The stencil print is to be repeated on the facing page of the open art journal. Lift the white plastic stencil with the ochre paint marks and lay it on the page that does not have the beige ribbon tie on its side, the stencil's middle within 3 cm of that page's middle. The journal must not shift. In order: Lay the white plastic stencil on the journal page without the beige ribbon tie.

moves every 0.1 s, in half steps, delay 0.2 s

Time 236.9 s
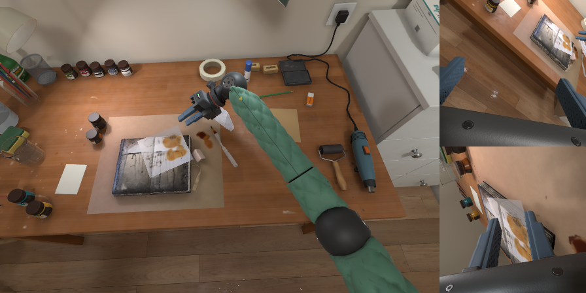C562 R463661360418552475550585515029e571640264 L394606197491556582587464534110e386627038

R496508496
R490520493
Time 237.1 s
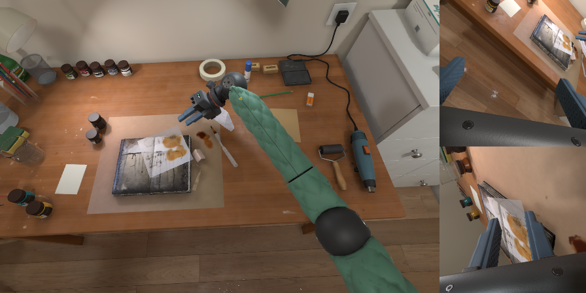C562 R463661360418552475549586515029e570640264 L394606197491556582587464534110e386627038

R486526488
R484522487499502502500
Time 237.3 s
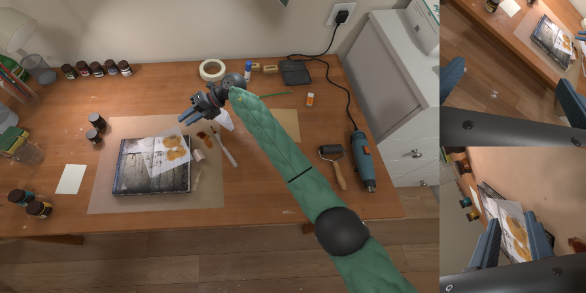C562 R462662360418552475549586515029e570640264 L394606197491556582587464534110e386627038

R481514488
R481506488
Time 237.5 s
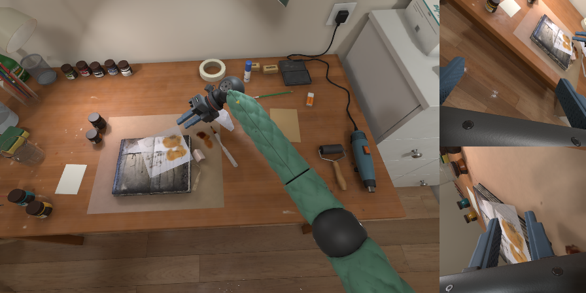C562 R460665359418552475549586515029e569640263 L394606197491556582587464534110e386627038

R480498490
R480496490
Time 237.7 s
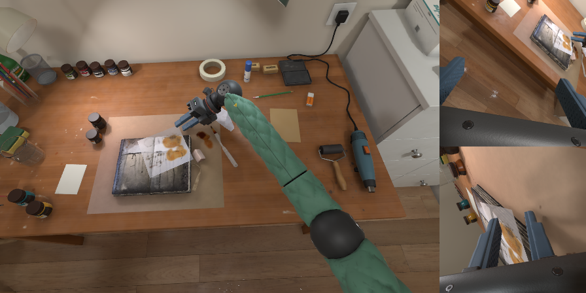C562 R458667359418551475549586514029e568641262 L394606197491556582587464534110e386627038

R480494490
R483494489
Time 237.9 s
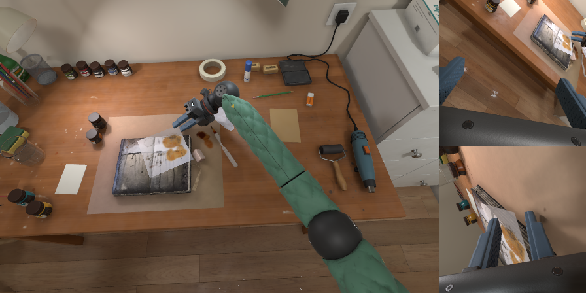C562 R456668358418551475549586514029e566641262 L394606197491556582587464534110e386627038

R490494493
hold
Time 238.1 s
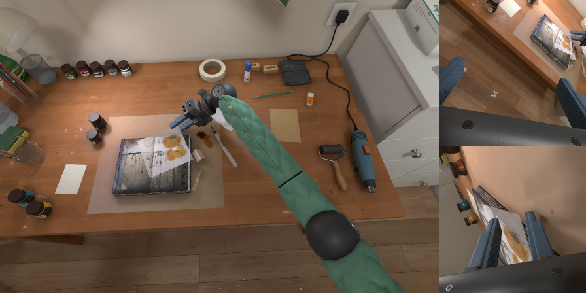C562 R454667357418551475549586514029e565641262 L394606197491556582587464534110e386627038

R502496496
hold
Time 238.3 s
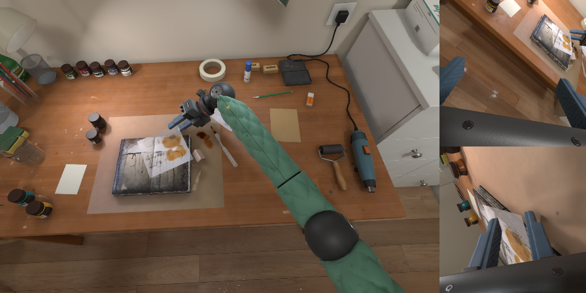C562 R453667357418551475549586515030e564641262 L394606197491556582587464534110e386627038

R502496496502500501470
R502492496
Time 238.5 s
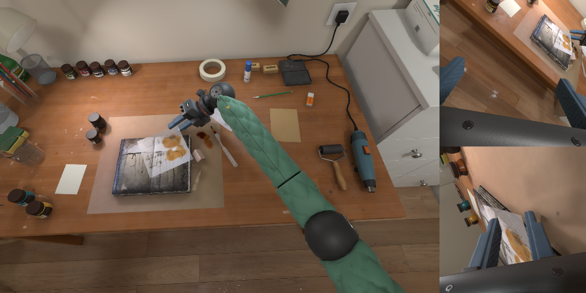C562 R453667357418551475549586515030e564641262 L394606197491556582587464534110e386627038

R502490496500500500500
R502488496
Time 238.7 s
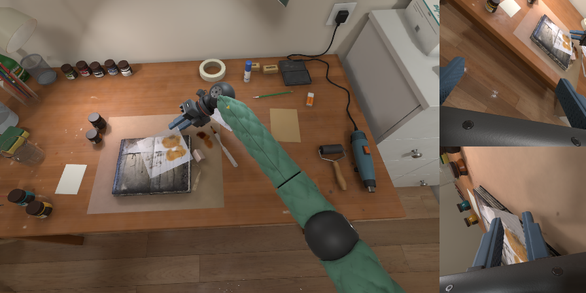C562 R453667357418551475549586515013e564641262 L394606197491556582587464534110e386627038

R502488496e470484498
R502488496
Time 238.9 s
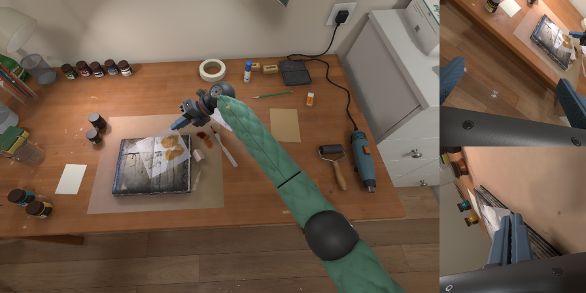C562 R453667357418551475549586515001e564641262 L394606197491556582587464534110e386627038

R500486496
R500478496500500504500
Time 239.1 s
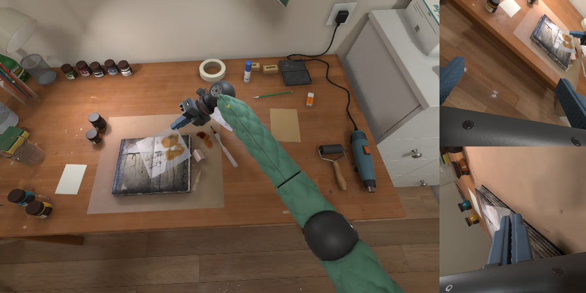C562 R453666357418551475549586515001e564641262 L394606197491556582587464534110e386627038

R500468496497500510500
R494454495494500517500
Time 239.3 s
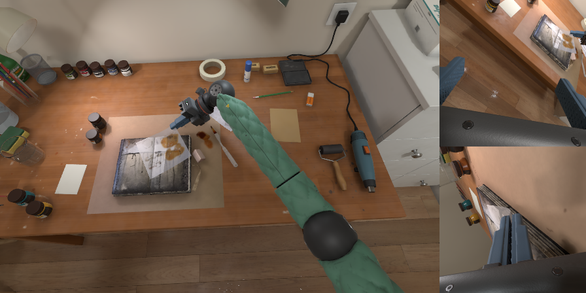C562 R453665357418551475549586515001e563641262 L394606197491556582587464534110e386627038

R490436493492500525500
R485422490494500526500
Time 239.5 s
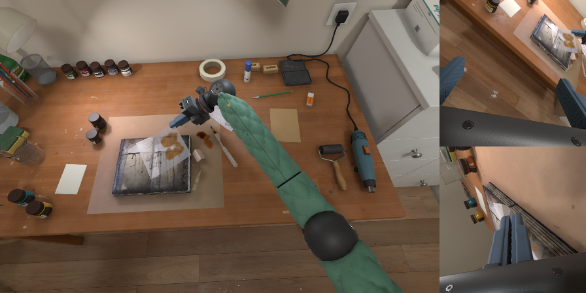C562 R452661357416547474545588514001e564641262 L394606197491556582587464534110e386627038

R480410490494500526500
R475408488493500523500
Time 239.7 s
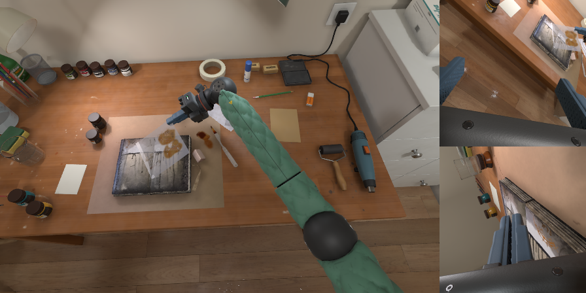C562 R451655356412539473537592511001e563641261 L394606197491556582587464534110e386627038

R474422485492500521500
R470446483496500513500
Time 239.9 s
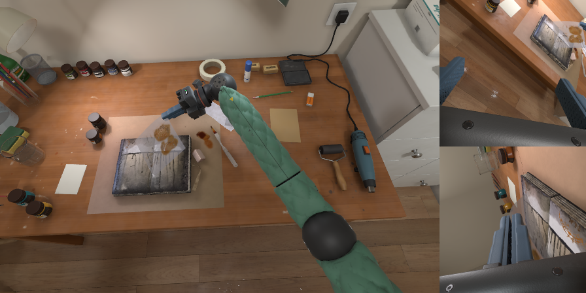C562 R448646356409530472529595509001e562641261 L394606197491556582587464534110e386627038

R470470480
R482484487
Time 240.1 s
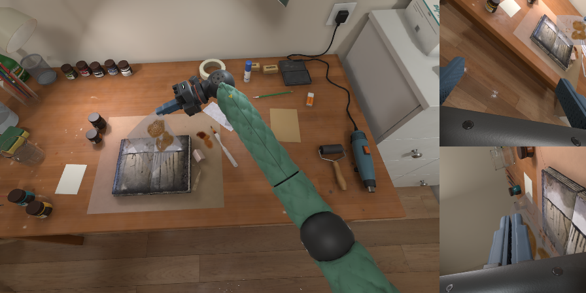C562 R445638354407523471522597507001e561640261 L394606197491556582587464534110e386627038

R496492494
R504496497499502502500
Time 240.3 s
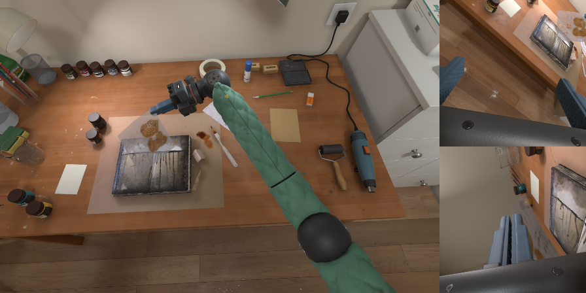C562 R442636353407523471522597507001e559640261 L394606197491556582587464534110e386627038

hold
hold
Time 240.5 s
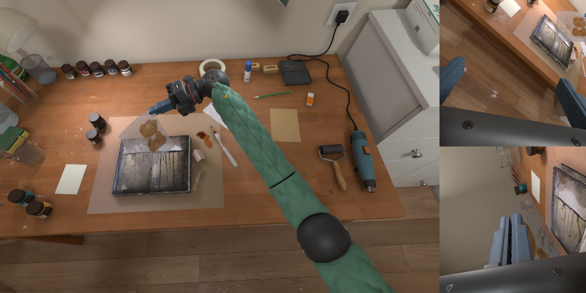C562 R442636353407523471522597507001e559640261 L394606197491556582587464534110e386627038

hold
hold
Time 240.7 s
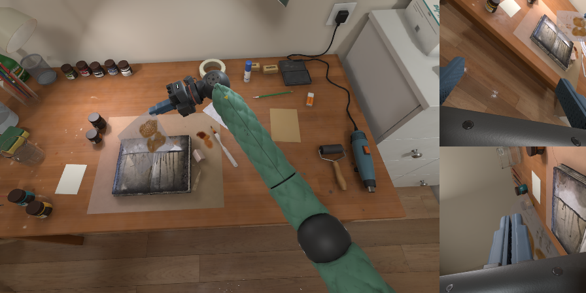C562 R442636353407522472521598506001e559641260 L394606197491556582587464534110e386627038

hold
hold
